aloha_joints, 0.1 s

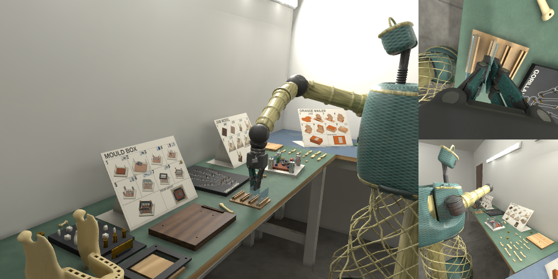R joints 107 -21 64 74 -63 -65 4, 599 435 942, 0 0 -100, 99 -17 0, 3. Torso joints 684. Base. Camera 244 1921 1487, 36 -91 -22, -93 -37 4
[1.872, -0.367, 1.117, 1.283, -1.097, -1.142, 0.078, 0.03, 0.684, 0.000, 0.000, 0.000]

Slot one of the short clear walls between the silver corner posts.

[1.906, -0.350, 1.155, 1.293, -1.081, -1.180, 0.075, 0.00, 0.684, 0.000, 0.000, 0.000]
